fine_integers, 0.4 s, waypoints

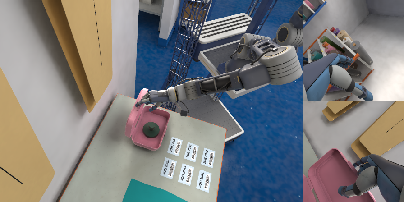R 222 -697 175, -19 -56 -81, -26 -76 59, 41, tips 12 3 104, 12 76 105, 6 37 63, -8 34 55. L 670 -81 566, 51 -85 15, -84 -53 -11, 81, tips 13 10 103, 18 -89 104, 3 -89 105, -11 -90 102. Camera 670 -968 953, -48 33 -81, 45 89 9
22249,-69670,17469,24797,-4077,-1394,4106,1224,299,10410,1205,7639,10495,557,3691,6264,-832,3374,5543,67026,-8096,56595,14342,-9232,17734,8060,1259,1026,10333,1776,-8897,10428,334,-8946,10526,-1057,-9014,10208

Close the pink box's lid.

26626,-65349,15391,23495,-3862,-1600,4093,1222,329,10411,1206,7617,10497,559,3692,6274,-832,3384,5526,67000,-8068,56615,14328,-9242,17746,8060,1259,1026,10333,1776,-8897,10428,334,-8946,10526,-1057,-9014,10208
